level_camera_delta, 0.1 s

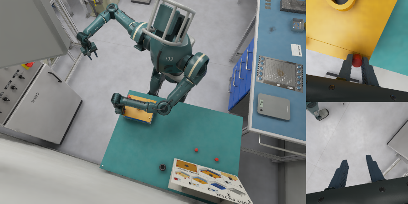R -534 1079 881, 0 100 0, -86 0 -52, 40. L -278 1160 444, 0 100 0, -18 0 -98, 21. Base. Camera 1251, -5 91 40, 100 5 0

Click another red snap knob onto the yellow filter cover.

R499501499500500500500 L500509499500500500480 B500500500
